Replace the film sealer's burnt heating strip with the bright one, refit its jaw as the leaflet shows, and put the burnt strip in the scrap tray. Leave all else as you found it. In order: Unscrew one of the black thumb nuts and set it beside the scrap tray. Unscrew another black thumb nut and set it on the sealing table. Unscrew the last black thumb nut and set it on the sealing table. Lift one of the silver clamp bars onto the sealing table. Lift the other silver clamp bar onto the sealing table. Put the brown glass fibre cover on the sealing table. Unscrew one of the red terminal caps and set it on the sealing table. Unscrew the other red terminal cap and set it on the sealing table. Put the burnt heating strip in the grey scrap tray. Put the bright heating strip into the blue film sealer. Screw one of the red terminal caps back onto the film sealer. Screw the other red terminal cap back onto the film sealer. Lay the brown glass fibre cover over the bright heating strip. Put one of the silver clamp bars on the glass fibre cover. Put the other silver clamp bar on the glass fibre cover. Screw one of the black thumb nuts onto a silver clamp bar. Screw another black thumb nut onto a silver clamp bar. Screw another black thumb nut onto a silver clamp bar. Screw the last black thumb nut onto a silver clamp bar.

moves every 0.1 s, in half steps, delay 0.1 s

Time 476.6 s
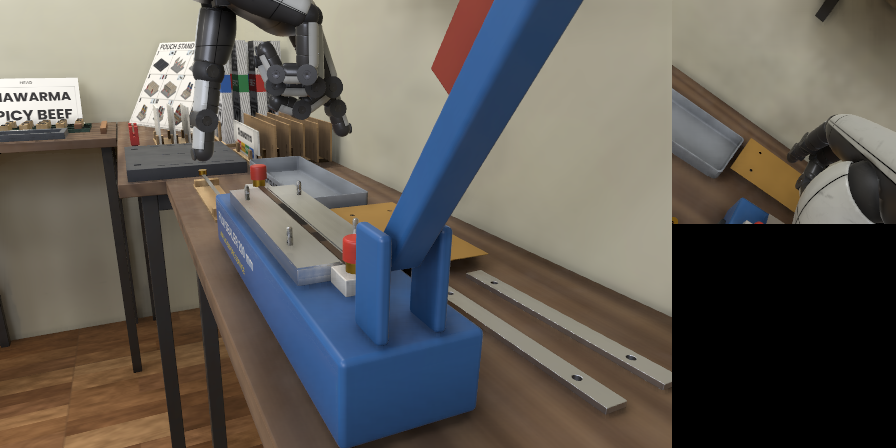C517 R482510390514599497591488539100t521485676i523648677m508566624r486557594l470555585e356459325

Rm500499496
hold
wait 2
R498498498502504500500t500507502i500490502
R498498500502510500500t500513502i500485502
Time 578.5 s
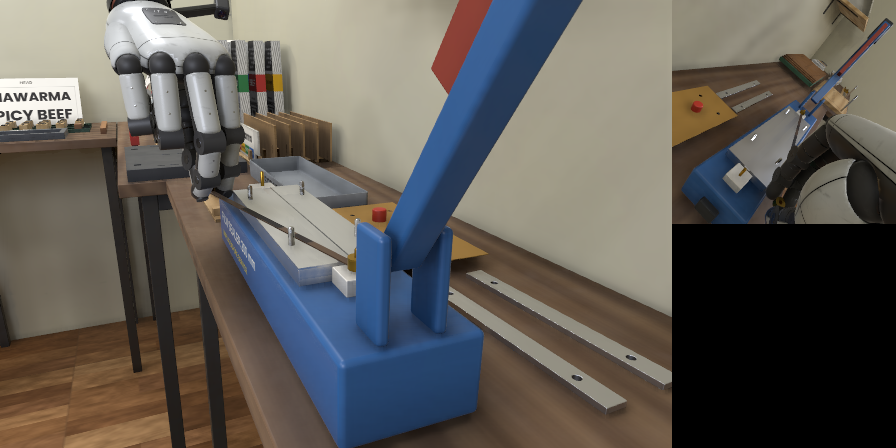C517 R467521384502598483559485420005t521553677i534579679m509579678r486557594l470556584e372458334

Rt501512496i499494498m500495497r500500496l501500496
Rt501513496i499494498r500500496
Rt501513496i498494498m500495498r500500496l501501496
Ri498494498m500495498r500500496l501501497
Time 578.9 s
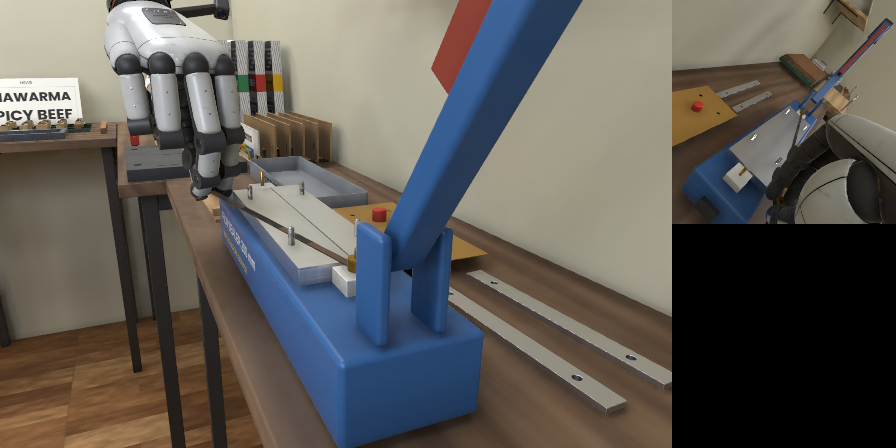C517 R467521384502598483559485420002t522555676i534578678m509578677r486557590l470556581e372458334

Rr500501496l500501497
Rr500501496l500500497
Rr500501496l500501497
hold
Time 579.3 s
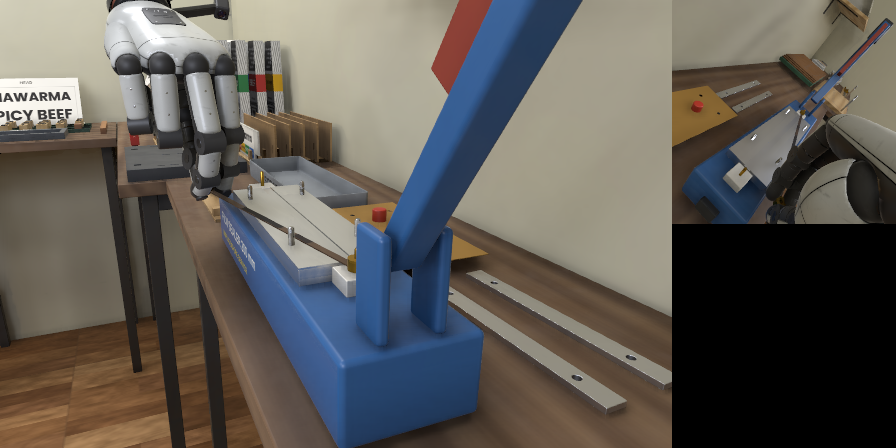C517 R467521384502598483559485420002t521555676i533578678m509578677r486558585l470557576e372458334

Rr500501497l500501497
R498498500
Rr499502498l499501498
R500496500
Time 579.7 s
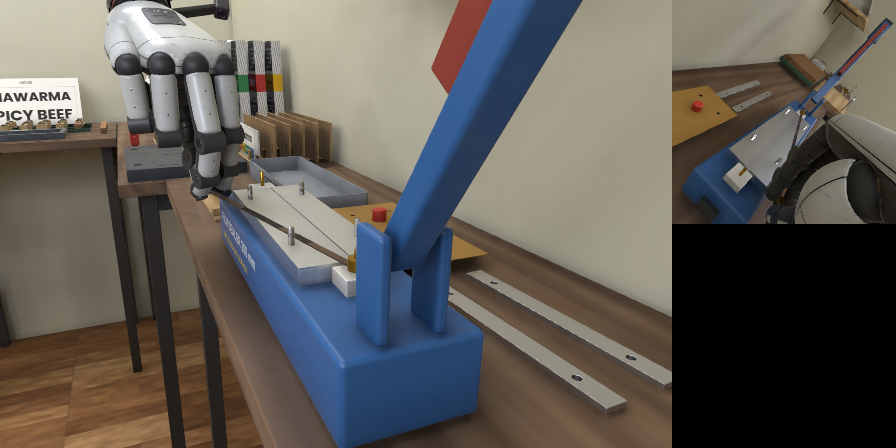C517 R467521384502598483559485420002t521555676i534578678m509578677r486558581l470559573e372458334

R500494500498502498500
R500494500r500502499
R500494500498500500500
R500492500498500500500
